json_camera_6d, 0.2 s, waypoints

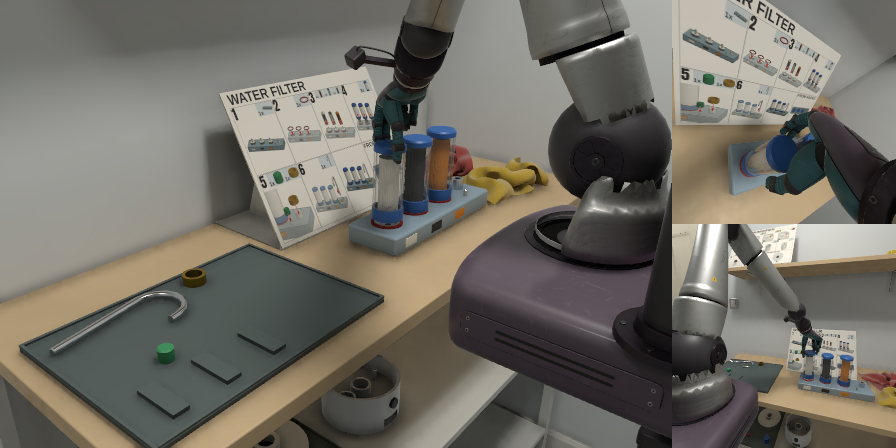R 94 -132 1081, 0 92 38, -21 -37 90, 70, tips 14 4 124, 24 88 125, 7 90 126, -10 41 60, -22 40 55. Base. Camera 484, 0 -92 -39
{"arm": {"position": [0.094, -0.132, 1.081], "rotation": [-0.978, 0.080, -0.194, -0.210, -0.372, 0.904], "gripper": 0.070, "thumb": [0.014, 0.004, 0.124], "index": [0.024, 0.088, 0.125], "middle": [0.007, 0.090, 0.126], "ring": [-0.010, 0.041, 0.060], "little": [-0.022, 0.040, 0.055]}, "base": [0.000, 0.000, 0.000]}

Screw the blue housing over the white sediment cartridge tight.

{"arm": {"position": [0.094, -0.135, 1.081], "rotation": [-0.882, 0.182, -0.435, -0.471, -0.344, 0.812], "gripper": 0.068, "thumb": [0.015, 0.004, 0.124], "index": [0.024, 0.088, 0.126], "middle": [0.006, 0.088, 0.125], "ring": [-0.010, 0.039, 0.064], "little": [-0.022, 0.040, 0.057]}, "base": [0.000, 0.000, 0.000]}
